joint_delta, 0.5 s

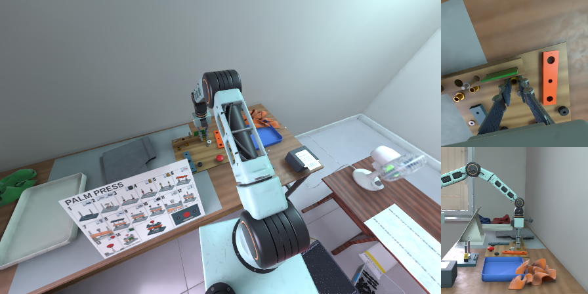R joints -6 61 3 69 -3 50 0, 646 86 45, 0 0 -100, 17 -99 0, 19. Torso joints 406. Base. Camera -5 119 736, 62 -13 -78, -21 -98 0

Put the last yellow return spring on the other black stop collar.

R501457501512501530500481
